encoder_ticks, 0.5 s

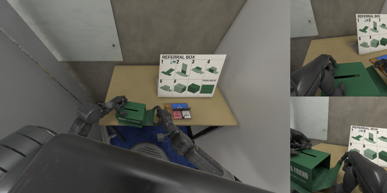R joints 2 33 -57 126 -24 -40 81, 306 26 866, 25 62 -74, 92 10 39, 42, tips 14 8 118, 15 85 118, 6 43 75, -10 40 67, -21 39 60. L joints -26 21 8 141 33 -64 40, 306 193 897, 16 -57 -81, -97 -26 -1, 37, tips 15 -11 113, 15 -82 114, 6 -43 75, -10 -40 66, -21 -39 59. Torso joints 341. Base. Head 14 55. Camera 62 17 1422, 55 14 -82, 24 -97 0
2075,2421,1395,3483,1779,1595,2974,42,14,8,118,15,85,118,6,43,75,-10,40,67,-21,39,60,1752,2289,2134,3653,2425,1322,2504,37,15,-11,113,15,-82,114,6,-43,75,-10,-40,66,-21,-39,59,341,0,0,2048,2208,2674

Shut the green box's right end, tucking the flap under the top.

2189,2399,1325,3469,1899,1572,2917,42,15,8,118,15,85,118,7,43,74,-10,40,67,-21,39,60,1746,2286,2130,3644,2420,1332,2495,37,7,-10,113,15,-83,114,6,-44,74,-10,-40,66,-22,-39,60,340,0,0,2048,2208,2674
